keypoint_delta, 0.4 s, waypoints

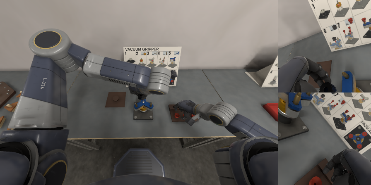R 243 525 246, 0 100 0, -39 0 92, 27, tips 15 18 124, 15 76 126, 6 44 74, -10 40 66, -22 39 59. L 8 404 295, 0 100 -1, 53 -1 -85, 23, tips 15 -26 124, 24 -64 126, 6 -64 124, -10 -43 56, -22 -42 51. Base. Head 0 52. Camera 590, 0 79 61, 100 0 0

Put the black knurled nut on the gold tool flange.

R500500500497500504501500495t500500500i500500500m500500500r500500500l500500500 L517528501493500513509499488t503479493i498512496m500508497r500500500l500500500 B500500500
